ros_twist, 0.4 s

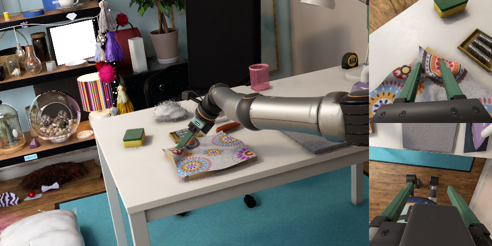R 385 -76 1084, 0 0 -100, 0 -100 0, 80. L 701 436 778, 43 50 -75, 76 -64 1, 40. Camera -686 781 1396, 90 -24 -36, -30 -95 -13

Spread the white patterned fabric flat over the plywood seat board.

right_twist: {linear: {x: 0.000, y: 0.000, z: 0.000}, angular: {x: 0.00, y: 0.00, z: 0.00}}
right_gripper: {position: 0.080}
left_twist: {linear: {x: -0.001, y: -0.002, z: 0.006}, angular: {x: 0.00, y: 0.00, z: 0.00}}
left_gripper: {position: 0.054}
